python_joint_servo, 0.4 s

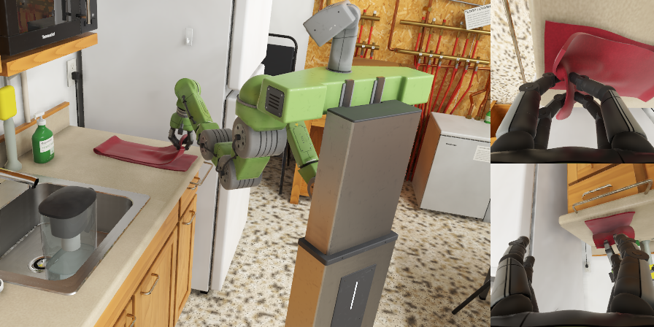R joints -4 -11 45 103 160 106 45, 592 -104 1021, 74 29 -61, -36 93 0, 126, tips 18 -74 147, 18 74 147, -18 74 147, -18 -74 147. L joints -9 31 51 31 141 119 23, 701 96 969, 28 -6 -96, 56 82 12, 2, tips 18 1 145, 18 -17 149, -18 -4 147, -18 8 146. Torso joints 668. Camera -849 930 1709, 73 -55 -41, -56 -82 10
right.servo_j([-0.068, -0.184, 0.792, 1.806, 2.797, 1.844, 0.793])
right.gripper.move(0.126)
right.move_thumb(0.018, -0.074, 0.147)
right.move_index(0.018, 0.074, 0.147)
right.move_middle(-0.018, 0.074, 0.147)
right.move_ring(-0.018, -0.074, 0.147)
left.servo_j([-0.156, 0.545, 0.891, 0.541, 2.456, 2.070, 0.410])
left.gripper.move(0.002)
left.move_thumb(0.018, 0.001, 0.145)
left.move_index(0.018, -0.017, 0.149)
left.move_middle(-0.018, -0.004, 0.147)
left.move_ring(-0.018, 0.008, 0.146)
torso.move(0.668)

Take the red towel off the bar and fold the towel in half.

right.move_middle(-0.018, 0.073, 0.147)
right.move_ring(-0.018, -0.073, 0.147)
left.servo_j([-0.156, 0.504, 0.888, 0.573, 2.495, 2.039, 0.393])
left.gripper.move(0.000)
left.move_thumb(0.019, -0.022, 0.131)
left.move_index(0.018, 0.024, 0.124)
left.move_middle(-0.018, 0.032, 0.122)
left.move_ring(-0.018, -0.025, 0.125)
